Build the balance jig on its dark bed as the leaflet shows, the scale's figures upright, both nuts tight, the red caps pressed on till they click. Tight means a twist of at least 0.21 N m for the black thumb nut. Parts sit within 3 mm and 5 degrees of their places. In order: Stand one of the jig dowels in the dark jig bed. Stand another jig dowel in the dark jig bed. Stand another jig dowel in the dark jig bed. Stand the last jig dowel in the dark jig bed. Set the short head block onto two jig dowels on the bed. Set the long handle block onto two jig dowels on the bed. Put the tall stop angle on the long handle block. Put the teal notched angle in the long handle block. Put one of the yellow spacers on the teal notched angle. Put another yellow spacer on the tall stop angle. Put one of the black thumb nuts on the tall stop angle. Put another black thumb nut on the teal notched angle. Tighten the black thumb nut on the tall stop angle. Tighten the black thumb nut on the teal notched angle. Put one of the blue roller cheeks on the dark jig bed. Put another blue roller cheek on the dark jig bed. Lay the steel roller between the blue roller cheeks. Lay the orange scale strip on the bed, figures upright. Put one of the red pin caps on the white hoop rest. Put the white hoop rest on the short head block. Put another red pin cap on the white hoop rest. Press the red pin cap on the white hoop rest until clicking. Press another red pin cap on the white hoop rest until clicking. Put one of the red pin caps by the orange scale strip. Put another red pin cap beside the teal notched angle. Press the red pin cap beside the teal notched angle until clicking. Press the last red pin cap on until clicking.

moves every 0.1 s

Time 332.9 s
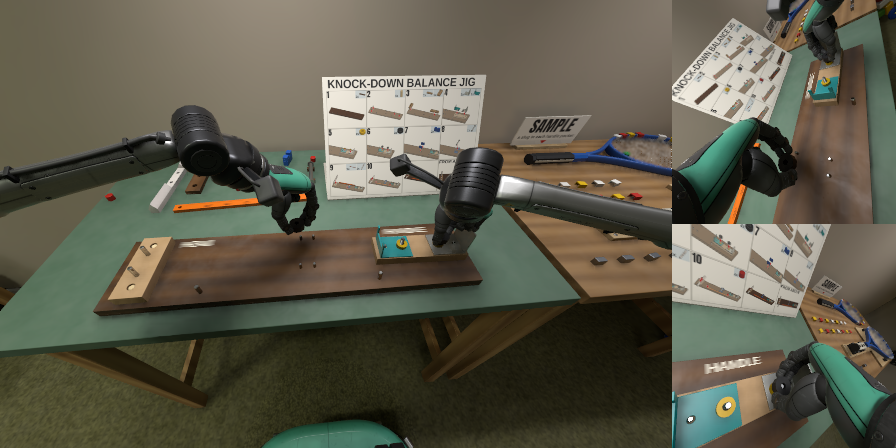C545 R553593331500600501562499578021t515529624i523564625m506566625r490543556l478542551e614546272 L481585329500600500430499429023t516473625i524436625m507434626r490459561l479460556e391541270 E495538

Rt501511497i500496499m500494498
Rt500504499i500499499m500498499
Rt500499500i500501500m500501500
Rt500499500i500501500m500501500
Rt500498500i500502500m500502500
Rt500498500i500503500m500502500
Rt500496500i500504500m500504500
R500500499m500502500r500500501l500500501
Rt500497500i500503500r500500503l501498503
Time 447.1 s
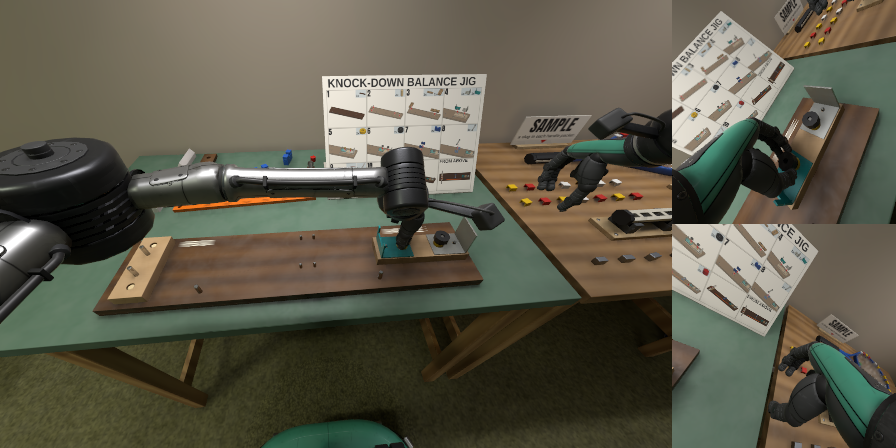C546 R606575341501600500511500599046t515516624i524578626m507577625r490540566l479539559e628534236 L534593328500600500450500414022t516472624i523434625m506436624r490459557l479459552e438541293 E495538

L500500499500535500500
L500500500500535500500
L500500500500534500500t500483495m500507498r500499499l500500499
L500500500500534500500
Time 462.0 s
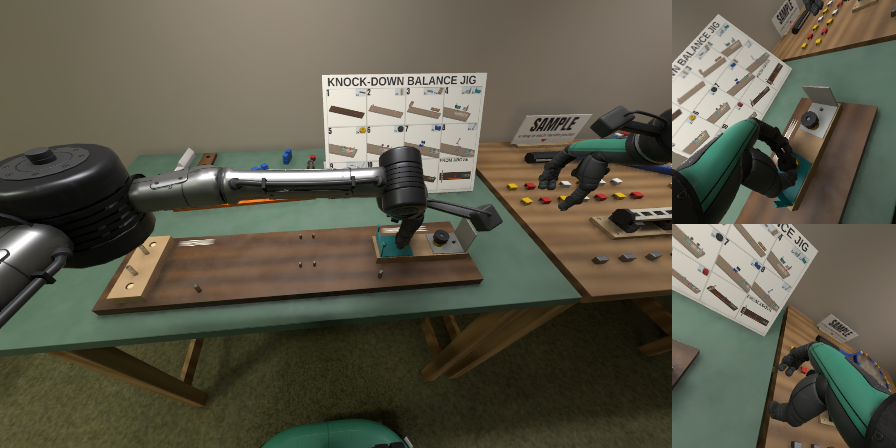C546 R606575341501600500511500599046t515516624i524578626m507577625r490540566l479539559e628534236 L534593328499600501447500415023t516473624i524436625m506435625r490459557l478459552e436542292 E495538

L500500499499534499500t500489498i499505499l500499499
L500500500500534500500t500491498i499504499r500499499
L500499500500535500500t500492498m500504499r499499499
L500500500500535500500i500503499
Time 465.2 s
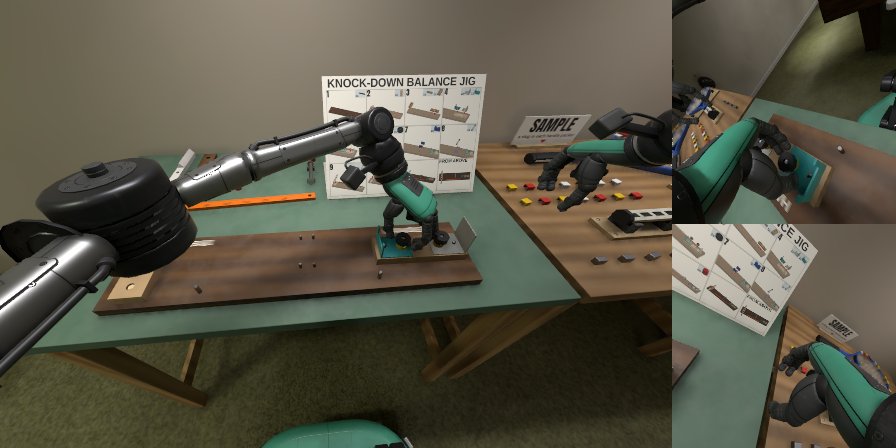C545 R606575341501600500511500599046t515516624i524578626m507577625r490540566l479539559e627535236 L534594328500600500411500545036t515479625i524428625m506428625r490459563l478460558e445545293 E495538

L500499499500458500500
L501499499501457499500r500500502
L501499500501458499500r500501501
L500499500500459499500
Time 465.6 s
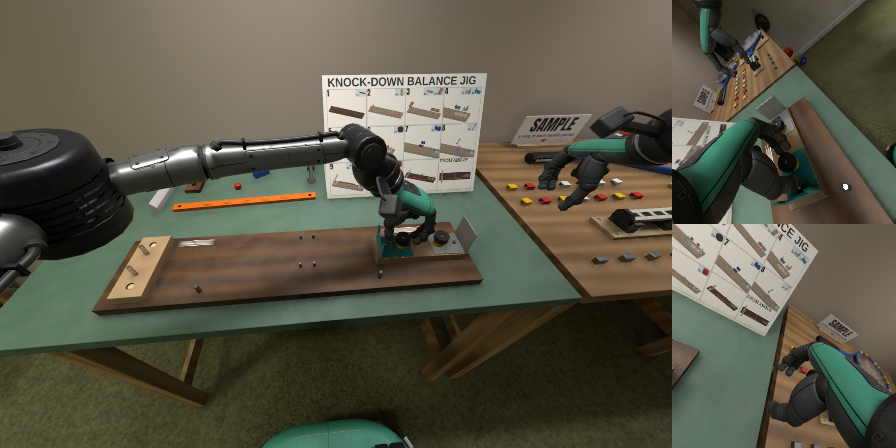C546 R606575341501600500511500599046t515516624i524578626m507577625r490540566l479539559e628534236 L534594328499600501402500478036t515479625i524428625m506428625r490459566l478460559e433537292 E495538

L500499500499458499500e498482499
L500500500500457500500e505489500
L500500500500457500500e513491501
L500500500500456500500e520492502
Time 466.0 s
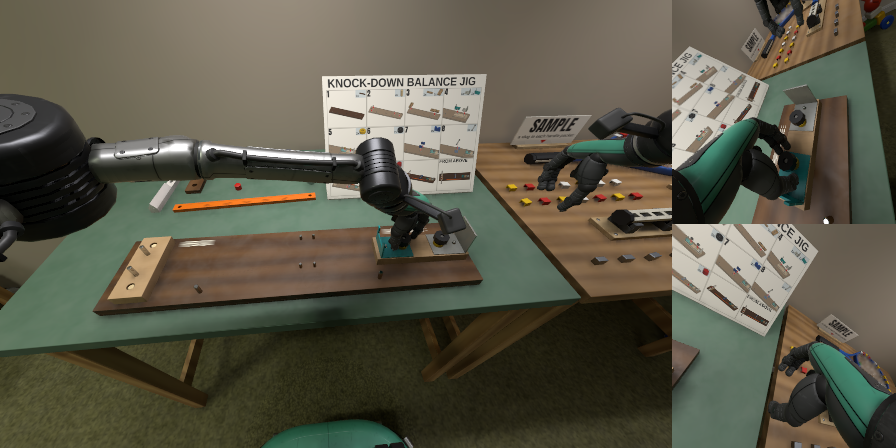C545 R606575341501600500511500599046t515516624i524578626m507577625r490540566l479539559e628534236 L534594328500600500427500432036t515479625i524428625m506428625r490460566l478460559e434531292 E495538

L500499501500456500500e527494502
L500500501500456500500e532497501
L500499501501457501500e534510501
L500499500500458501500e535529500
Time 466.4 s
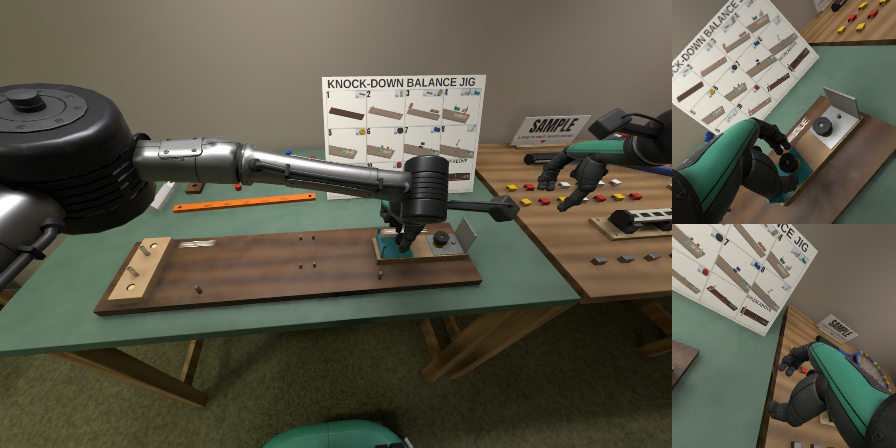C545 R606575341501600500511500599046t515516624i524578626m507577625r490540566l479539559e627534236 L534594329501600501489501401036t515479625i524428625m506428625r490460566l478460559e446531293 E495538

L500501499499462501500e533537498
L499500500499468501500e529524496
L499501498500481501500
L500500498500492501500
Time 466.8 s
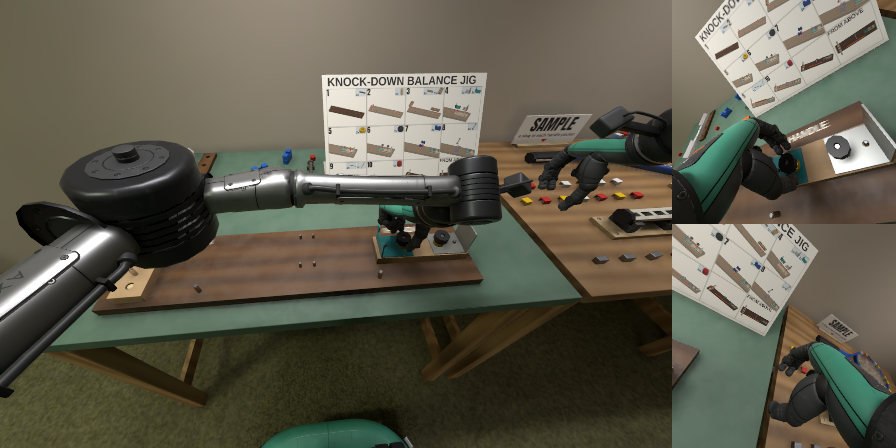C546 R606575341501600500511500599046t515516624i524578626m507577625r490540566l479539559e627534235 L534593329501600501532500405036t515479625i524428625m506428625r490460566l478460559e456541292 E495538

L500500499
Lt500498500
Li500501500m500501500
Lt500496500i500502500m500503500
Lt500494500i500504500m500505500
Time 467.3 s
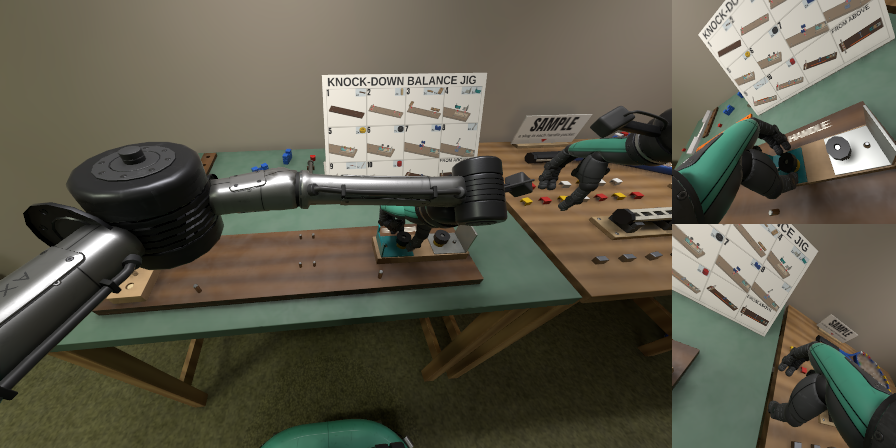C546 R606575341501600500511500599046t515516624i524578626m507577625r490540566l479539559e627534235 L534593328500600500534500406033t515477625i524429625m506429625r490460566l478460559e457541292 E495538

L500500500i500504500m500505500
Lt500499500i500504500m500505500
Lt500498499i500499500m500501499
Lt501491497i500502499m500503498r500500499l501500499
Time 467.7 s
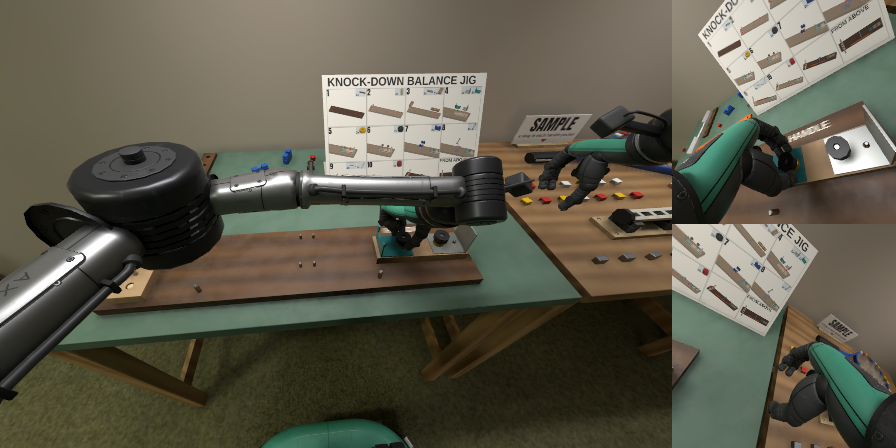C546 R606575341501600500511500599046t515516624i524578626m507577625r490540566l479539559e628534236 L534593329500600500534500406026t515474625i524433625m506434626r490460566l478460559e458541292 E495538

Lt502483495i499505498m500506497r500500497l501500497
Lt502480494i499508498m500509497
L499500500500502500500r500500497
L499500500500510500500r500500497l500500498
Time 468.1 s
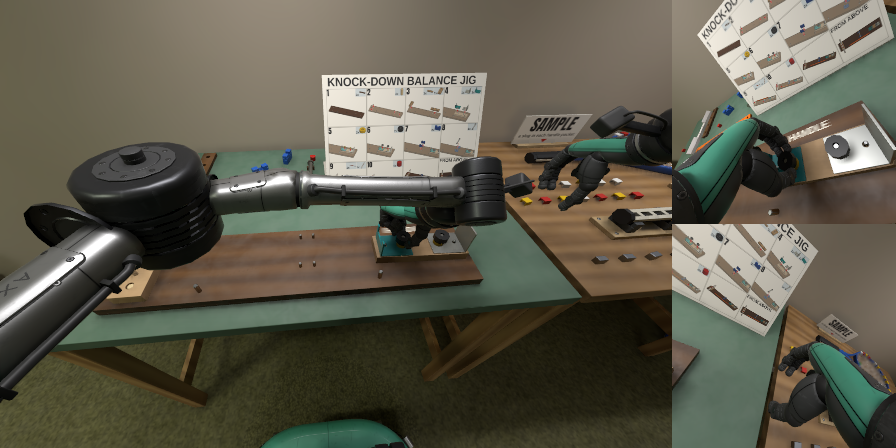C546 R606575341501600500511500599046t515516624i524578626m507577625r490540566l479539559e627534236 L534593328500600500533500405022t515471624i523434624m506434625r490460563l479460557e457541292 E495538

L499499500500519500500l500500498
L500499501500527500500t500482495r500500497l500499498
L500499501500532500500r500499497l501499498
L500499500500535499500e469497501
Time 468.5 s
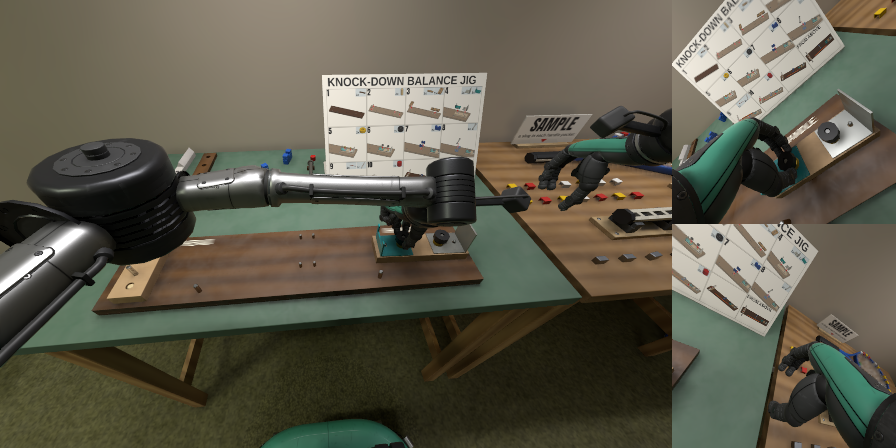C546 R606575341501600500511500599046t515516624i524578626m507577625r490540566l479539559e628534236 L534593328499600500497500400022t516471624i523434624m506434625r490460559l479460554e448541293 E495538

L500500500500535499500r500499498l500499498e470497500
L500500500500535500500t499483495r500499498l500500498
L500500500500535500500t499484495m500508497l499500498
L501499500500535499500t499485496i499505499l500499499
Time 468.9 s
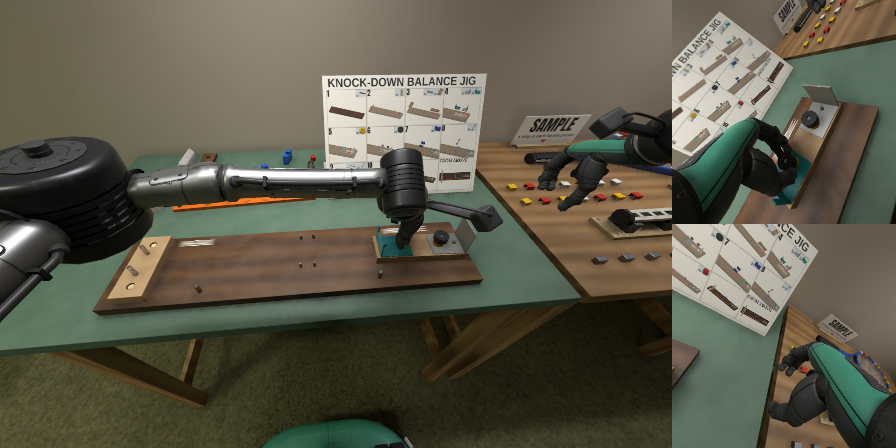C546 R606575341501600500511500599046t515516624i524578626m507577625r490540566l479539559e628534236 L534594328499600501449500414022t516471624i523434624m506434625r490459557l479459552e437541293 E495538

L501499500499535499500m500507498r499499499
L500500500499535500500t499486496
L500500500500535500500r500499499e493503499
L500500499500534499500t499487496i500504499r500499499
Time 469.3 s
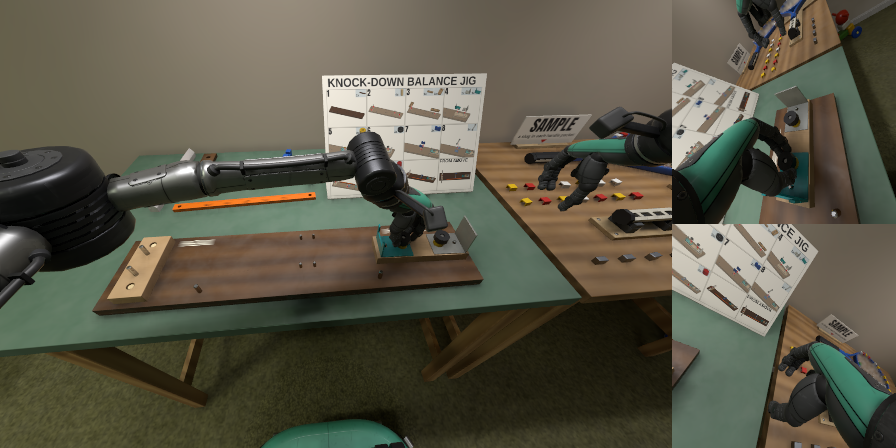C546 R606575341501600500511500599046t515516624i524578626m507577625r490540566l479539559e628534236 L534594328499600500413499450022t515471624i523434625m506434625r490458556l478458551e432542292 E495538

L501500499500534499500
L501500500500535500500t499488497m500506498
L500500500500535500500
L500500499500535500500
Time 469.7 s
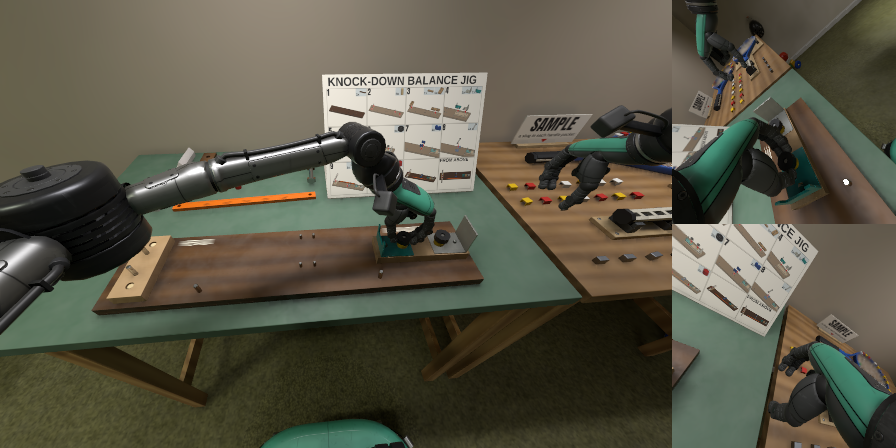C546 R606574341501600500511500599046t515516624i524578626m507577625r490540566l479539559e628534235 L534593328500600501400500491022t515472624i523435625m506434625r490457556l478458551e435547292 E495538

L500500499500535500500
L500500499500535500500e533499501
L500500499500535500500i500503499e536488501
L501500499500531501500t500488497e536482500
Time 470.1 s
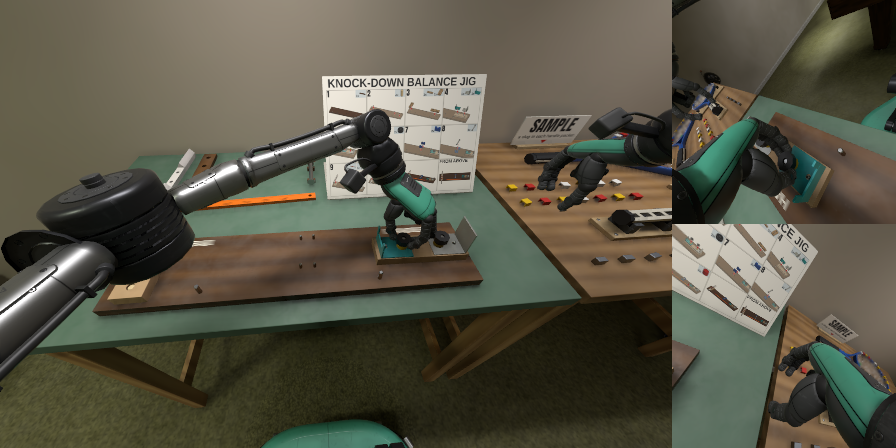C545 R606575341501600500511500599046t515516624i524578626m507577625r490540566l479539559e628534236 L534594328501600500412501547022t515472624i524435625m506434625r490457556l478458551e447548292 E495538

L501499500500525501500e532486499
L501499500500515501500e521493498
Le508498499
hold
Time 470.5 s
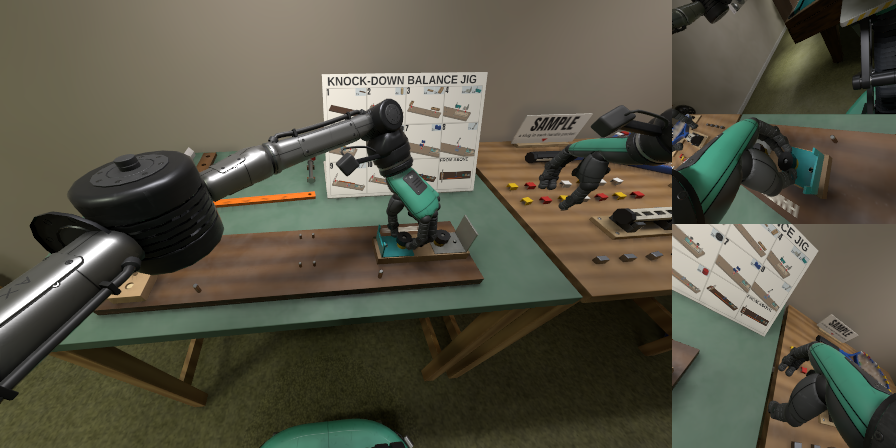C546 R606574341501600500511500599046t515516624i524578626m507577625r490540566l479539559e627534235 L534593328500600500425500566022t515472624i524435624m507434625r490457556l478458551e456543292 E495538

hold
Lt499490497i499502499m499505498
L500499499500500500500t499494499i500501500m500503499
Lt500498500i500501500m500501500
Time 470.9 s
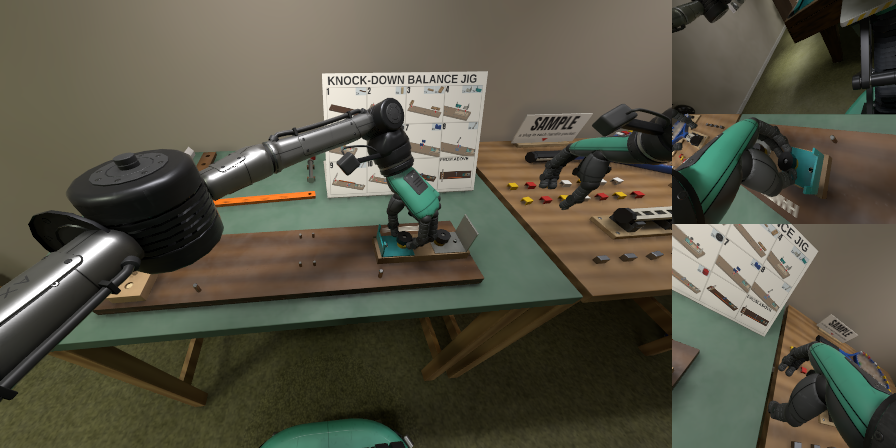C546 R606574341501600500511500599046t515516624i524578626m507577625r490540566l479539559e628534235 L534593328500600500425500566023t515472624i524434624m506434625r490457556l478458551e456543292 E495538

Lt500501500i501500500m501500500
L500500500i500499500m500499500
L500500500t500501500i500498500m500498500
Lt500502500i500497500m500497500
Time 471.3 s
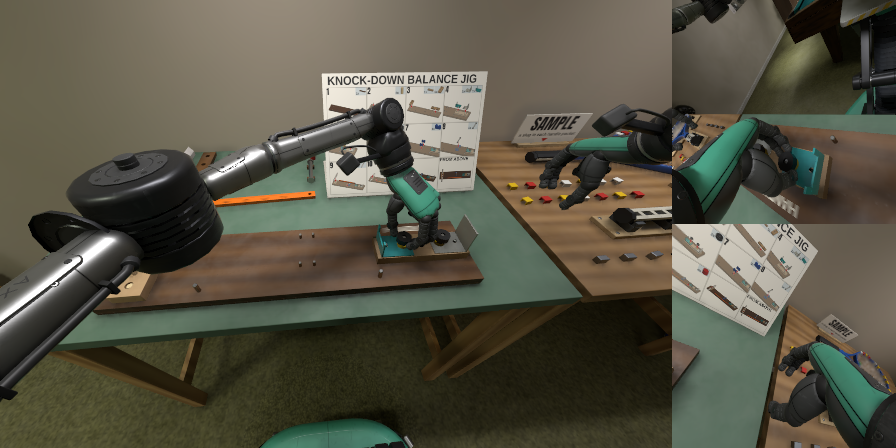C546 R606574341501600500511500599046t515516624i524578626m507577625r490540566l479539559e628534235 L534593328500600500425500566026t516474625i524433625m506432625r490457556l478458551e456543292 E495538

Lt500504500i500496500m500496500
Li500498500
Lt500503500m500498500r500501502l500501501
Li500499501m500499500r500502506l501502505
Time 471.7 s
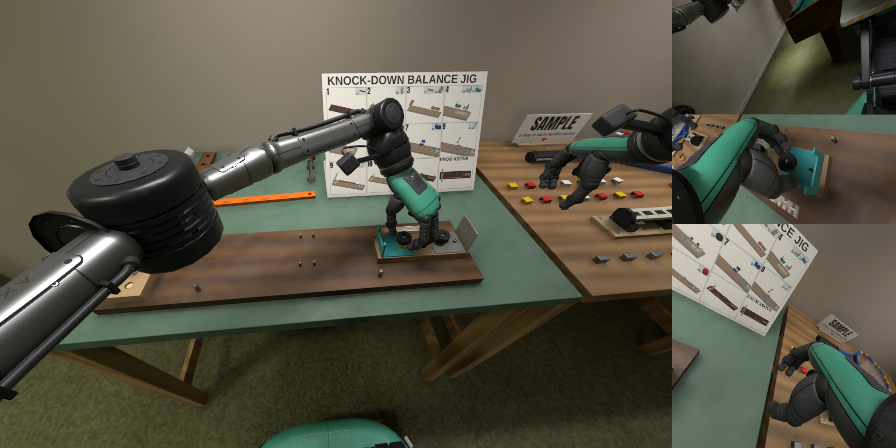C546 R606574341501600500511500599046t515516624i524578626m507577625r490540566l479539559e627534235 L534593328500600500425500566033t516478625i524430625m507429625r490457556l478458551e456543292 E495538

L500500500500498500500i500498501r500501505l500501503
L500500500500488500500r500501503l500502505
L500500500501476500500r500500502l500501504
L499499501501466500500r500500502
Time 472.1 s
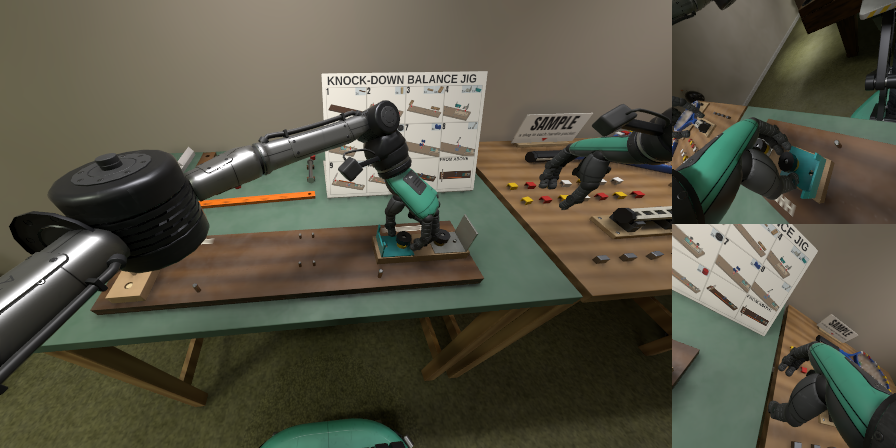C546 R606574341501600500511500599046t515516624i524578626m507577625r490540566l479539559e627534235 L534593328500600500415499552035t516478625i524428626m507428625r490459561l478461557e450544292 E495538

L499499500500460499500r500500502e459492500
L500499500500457499500t499500500r500500502l501500501e463484499
L500499499500457499500r500500502e471477498
L500501499500459499500r500500502l500500501e481473498
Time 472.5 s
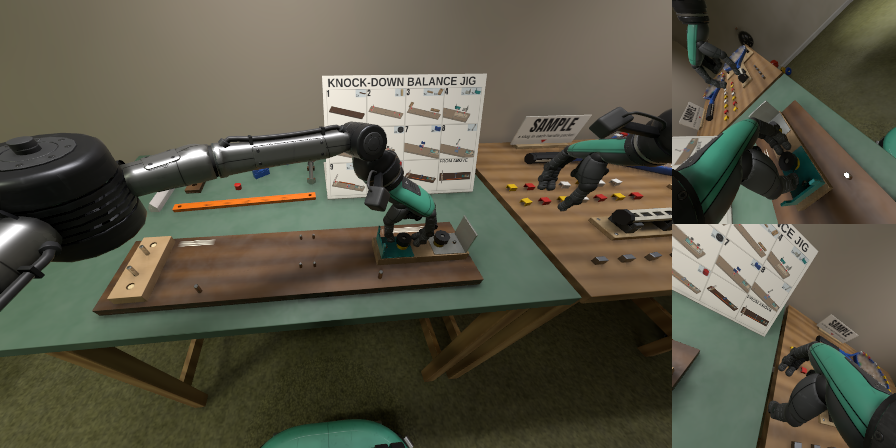C545 R606575341501600500511500599046t515516624i524578626m507577625r490540566l479539559e628534236 L534594328499600500400499494035t515478625i524428626m507428625r490459564l479461559e435539293 E495538

L500498501500460499500
L500500500500460500500r500501501e498479499
L500500500500460500500e504487500
L501500500500459500500
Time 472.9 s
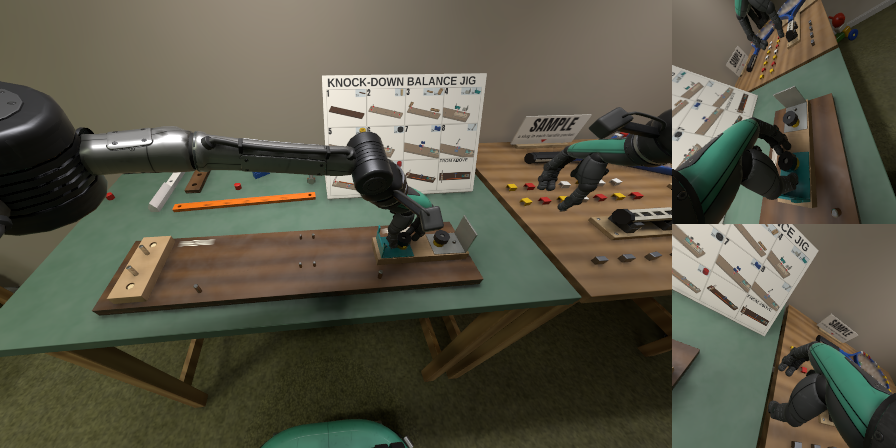C546 R606575341501600500511500599046t515516624i524578626m507577625r490540566l479539559e628534236 L534594328500600500419500441035t515478625i524428626m507428625r490460566l478461560e433529292 E495538

L501498501500457500500
L500499500500456500500
L500500500500456500500
L500499500501457500500e532509501
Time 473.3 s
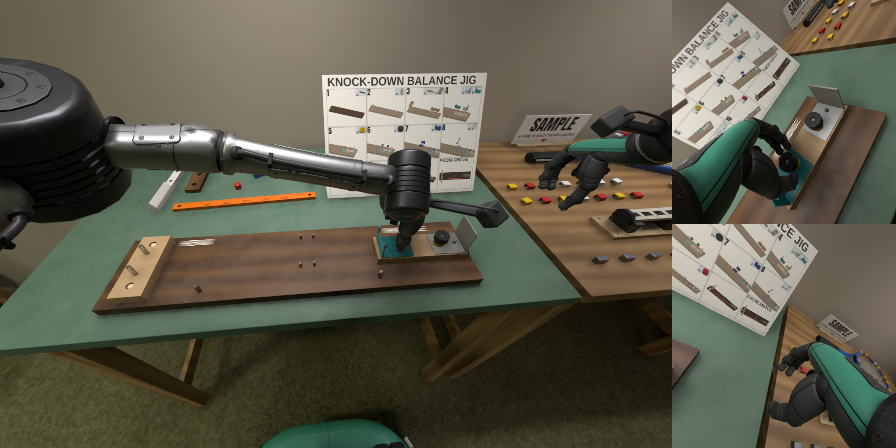C546 R606575341501600500511500599046t515516624i524578626m507577625r490540566l479539559e628534236 L534593328501600500469500405035t515478625i524428626m507428625r490460566l478461560e442527292 E495538

L500499500500457501500e533527501
L500500500500460501500e532539499
L499502499499465501500e530537497
L499501499499477501500e521521496
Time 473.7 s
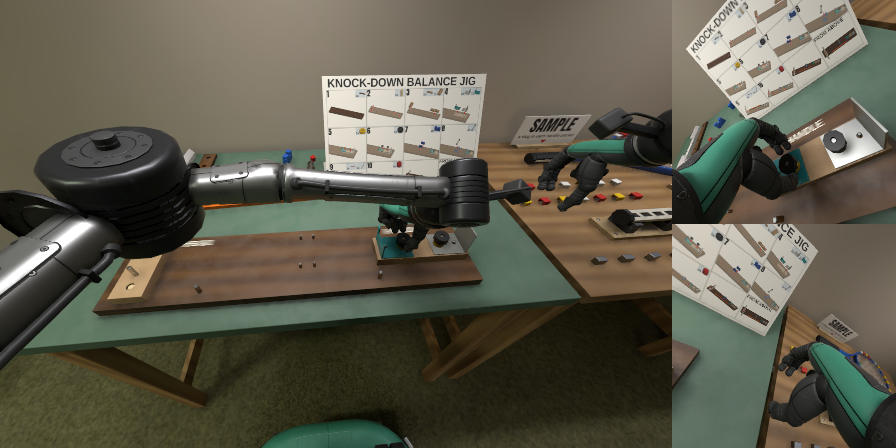C546 R606575341501600500511500599046t515516624i524578626m507577625r490540566l479539559e627534236 L534593329501600501525501403035t515478625i524428626m507428625r490460566l478461560e455539292 E495538

L500501499500490501500
L500499499
Lt500499500m500501500
L499500499499500500500
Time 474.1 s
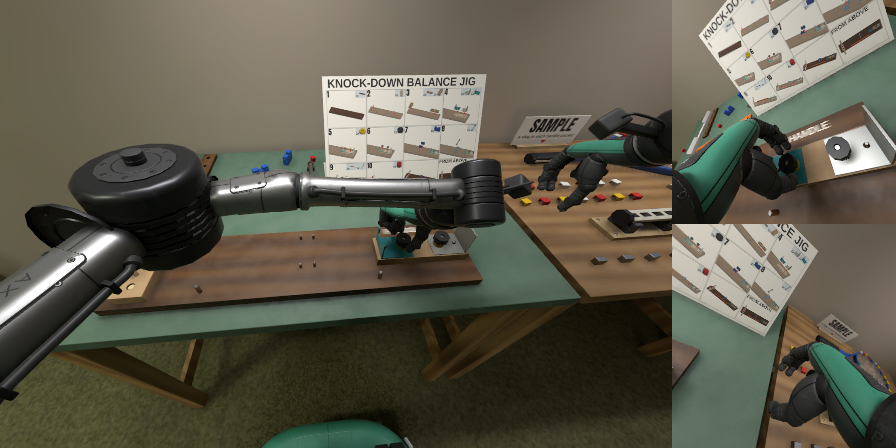C545 R606575341501600500511500599046t515516624i524578626m507577625r490540566l479539559e628534236 L534594329500600501533501406035t515478625i524428626m507428625r490460566l478461560e457541292 E495538

Lt500498500i500502500
Lt500494500i500506500m500505500
L500500500
Lt500495500i499505500m500505500
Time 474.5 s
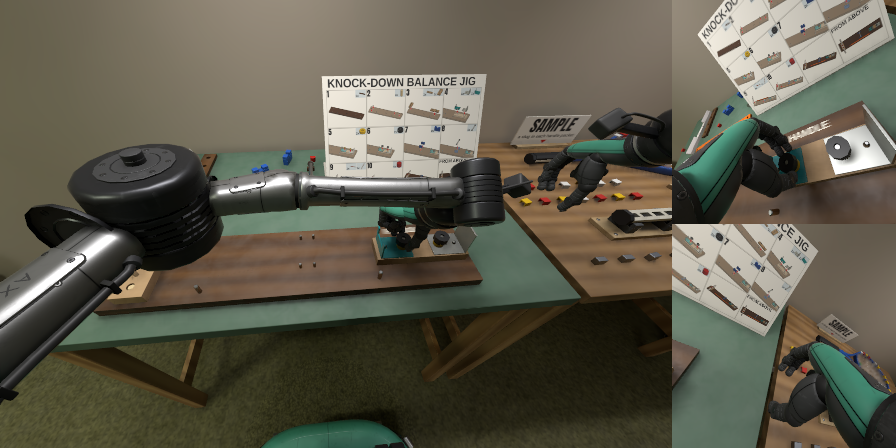C545 R606575341501600500511500599046t515516624i524578626m507577625r490540566l479539559e627534236 L534594329500600500534500406027t515475625i524433626m507432625r490460566l478461560e457542292 E495538

Lt501496499i499501500m500500499
Lt501491498i499503499m500502499r500500498l501500498
Lt501488496i499504498m500504498r500500497
L499500500500507500500l501500497
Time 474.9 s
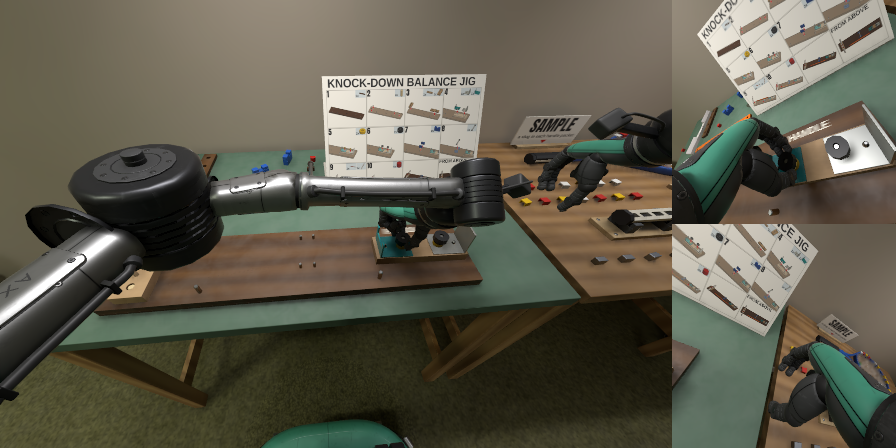C545 R606575341501600500511500599046t515516624i524578626m507577625r490540566l479539559e627534236 L534594329500600500533500406023t515472624i523435625m507433625r490460564l479461558e457542292 E495538

L499500500500517500500t501488496i499505498m499505498r500500497
L500499500500525500500t501486496i499507498m499506498r500500497l500500498
L500499500500531500500t501484495i499508498m499507497l500500498
L500499500500534500500r500500497l500500498e469496502
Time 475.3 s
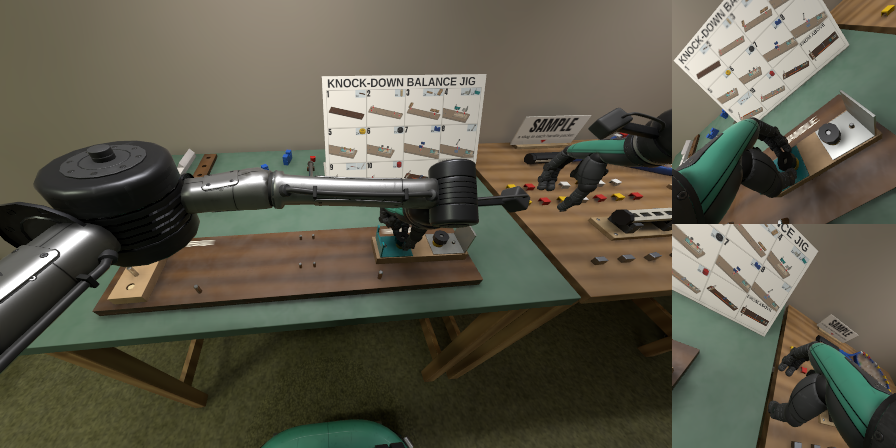C545 R606575341501600500511500599046t515516624i524578626m507577625r490540566l479539559e628534236 L534594329499600500501500400022t516472624i523435625m506434624r490460561l479461555e449541293 E495538

L500499500500535499500t500483495i499509498m500508497l500499498e470496501
L500499500500535499500r500499497l500499498e471499500
L500499500500535500500l500499498e475501498
L500499500500535500500r500499498l500499498e479502498
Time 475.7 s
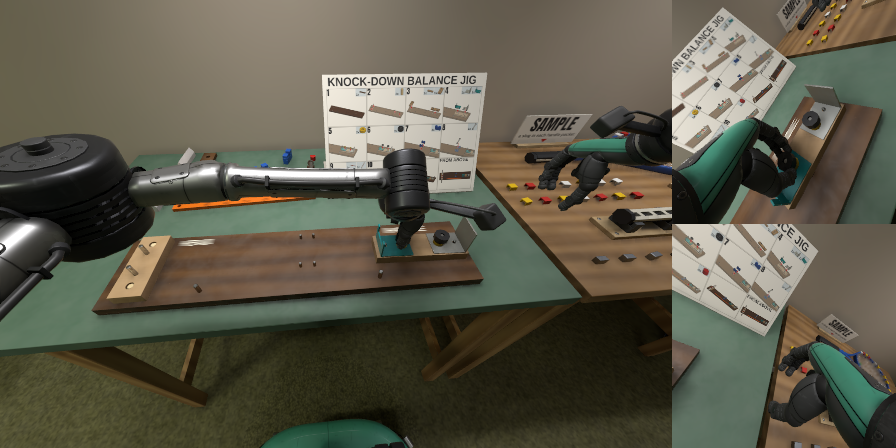C546 R606575341501600500511500599046t515516624i524578626m507577625r490540566l479539559e628534236 L534594328499600500452500412022t515472624i523435625m506434624r490459558l479459553e437540293 E495538

L500499499500534499500e482502497
L500499500500534499500
L500499500499535500500t500483495m500507498r500499499l500499499
L500500500499535500500
